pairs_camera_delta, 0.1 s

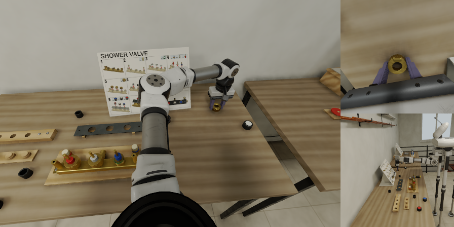R 243 -35 778, 0 68 73, -99 7 -7, 45. Base. Head -6 47. Camera 560, 0 -68 -73

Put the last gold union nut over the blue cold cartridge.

position x=+0 y=-3 z=-3 grip=-11 | base forward=+0 left=+0 turn_left=+0.0
